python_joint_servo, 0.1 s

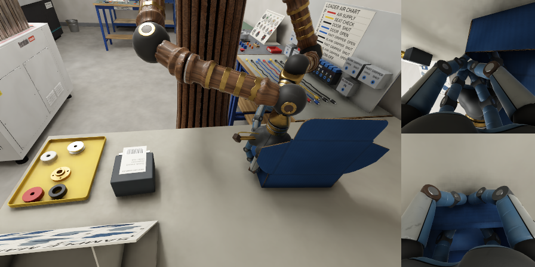R joints 8 58 -86 72 62 -85 -68, 655 102 29, -7 0 -100, -67 74 5, 12, tips 0 -17 172, 15 -2 171, -2 14 171, -14 2 171. L joints 90 39 -118 126 34 -57 -30, 581 107 111, 51 -49 -71, -10 78 -61, 0, tips 0 10 180, 12 0 180, 0 -10 181, -12 0 181. Torso joints 500. Base. Camera 1075 -183 549, -76 12 -64, 10 99 6
right.servo_j([0.140, 1.010, -1.505, 1.251, 1.077, -1.479, -1.184])
right.gripper.move(0.012)
right.move_thumb(0.000, -0.017, 0.172)
right.move_index(0.015, -0.002, 0.171)
right.move_middle(-0.002, 0.014, 0.171)
right.move_ring(-0.014, 0.002, 0.171)
left.servo_j([1.570, 0.677, -2.065, 2.196, 0.602, -1.001, -0.530])
left.gripper.move(0.000)
left.move_thumb(0.000, 0.010, 0.180)
left.move_index(0.012, 0.000, 0.180)
left.move_middle(0.000, -0.010, 0.181)
left.move_ring(-0.012, 0.000, 0.181)
torso.move(0.500)
base.move(0.000, 0.000, 0.000)

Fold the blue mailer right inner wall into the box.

right.servo_j([0.135, 1.003, -1.506, 1.236, 1.075, -1.469, -1.188])
right.gripper.move(0.000)
right.move_thumb(-0.001, -0.012, 0.169)
right.move_index(0.002, 0.015, 0.162)
right.move_middle(0.007, -0.002, 0.160)
right.move_ring(-0.003, -0.009, 0.164)
left.servo_j([1.570, 0.673, -2.080, 2.165, 0.596, -0.972, -0.539])
left.move_thumb(0.000, 0.004, 0.177)
left.move_index(0.005, -0.001, 0.177)
left.move_middle(0.000, -0.002, 0.176)
left.move_ring(-0.003, 0.000, 0.176)
